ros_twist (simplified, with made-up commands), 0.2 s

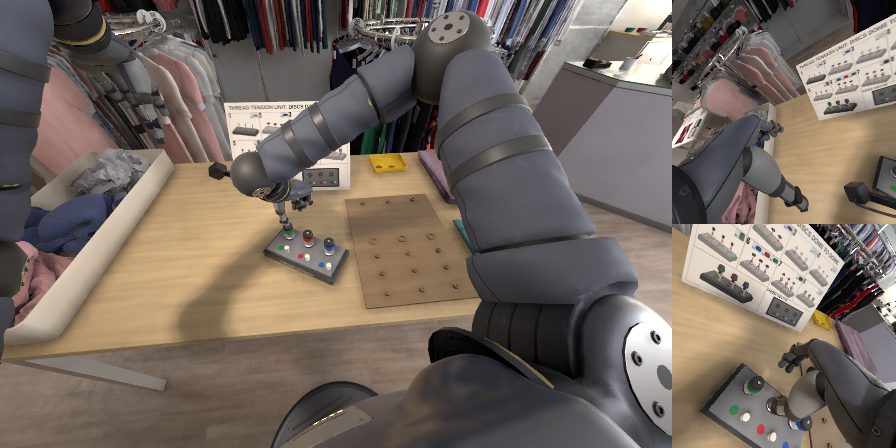R 535 -130 133, 0 0 -100, 68 -73 0, 47, tips 15 16 125, 24 78 126, 7 78 126, -10 40 66, -21 39 60. L 609 47 378, 0 0 -100, -100 0 0, 96, tips 15 12 123, 21 -106 124, 4 -106 125, -13 -107 122, -28 -104 102. Base. Camera 120 -37 545, 59 -32 -74, -47 -88 0

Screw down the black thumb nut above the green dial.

right_twist: {linear: {x: 0.006, y: 0.002, z: -0.012}, angular: {x: -0.01, y: 0.01, z: 0.67}}
right_gripper: {position: 0.045}
right_thumb: {thumb_x: 0.000, thumb_y: 0.000, thumb_z: 0.000}
right_index: {index_x: 0.000, index_y: 0.000, index_z: 0.000}
right_middle: {middle_x: 0.000, middle_y: -0.006, middle_z: 0.000}
right_ring: {ring_x: 0.000, ring_y: 0.000, ring_z: 0.000}
right_little: {little_x: 0.000, little_y: 0.000, little_z: 0.000}
left_twist: {linear: {x: 0.000, y: 0.000, z: 0.000}, angular: {x: 0.00, y: 0.00, z: 0.00}}
left_gripper: {position: 0.096}
left_thumb: {thumb_x: 0.000, thumb_y: 0.000, thumb_z: 0.000}
left_index: {index_x: 0.000, index_y: 0.000, index_z: 0.000}
left_middle: {middle_x: 0.000, middle_y: 0.000, middle_z: 0.000}
left_ring: {ring_x: 0.000, ring_y: 0.000, ring_z: 0.000}
left_little: {little_x: 0.000, little_y: 0.000, little_z: 0.000}
cmd_vel: {linear: {x: 0.000, y: 0.000}, angular: {z: 0.00}}
